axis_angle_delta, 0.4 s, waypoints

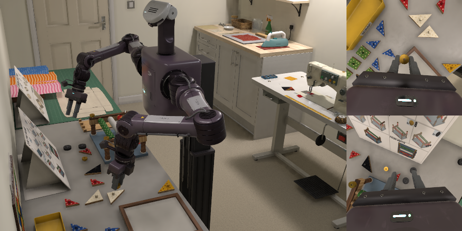R 417 -374 213, 37 21 -91, 50 -87 0, 42. L 354 256 173, 17 -20 -97, -77 -64 0, 25. Base. Camera 640 1441 997, -36 -84 -41, -92 39 1

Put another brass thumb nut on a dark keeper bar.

right position: 0.0 -0.1 0.0
left position: 0.4 -8.3 1.7; rotation: -0.02 0.01 -1.00 8.5; gripper: 0.0
base: 0.0 0.0 0.0
